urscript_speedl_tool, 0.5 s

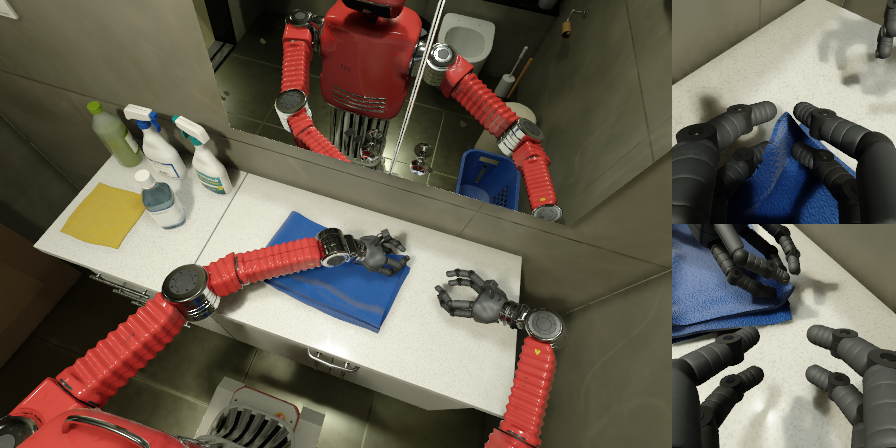R 330 841 295, -63 53 57, 67 0 74, 35, tips 18 -26 147, 18 26 147, -18 26 147, -18 -25 147. L 220 872 390, 82 56 16, 26 -11 -96, 12, tips 18 14 147, 18 -14 147, -18 -14 147, -18 14 147. Camera 922, 4 87 49, 100 -5 0

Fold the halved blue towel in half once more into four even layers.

speedl(in_tool([0.000, 0.000, 0.000, 0.00, 0.00, 0.00]), a=5) # right
rq_move(183) # right
set_thumb([0.000, 0.000, 0.000]) # right
set_index([0.000, 0.000, 0.000]) # right
set_middle([0.000, 0.000, 0.000]) # right
set_ring([0.000, 0.000, 0.000]) # right
speedl(in_tool([-0.009, -0.010, -0.003, -0.02, 0.00, -0.04]), a=5) # left
rq_move(213) # left
set_thumb([0.000, 0.003, 0.000]) # left
set_index([0.000, -0.002, 0.000]) # left
set_middle([0.000, -0.003, -0.001]) # left
set_ring([0.000, 0.003, -0.001]) # left
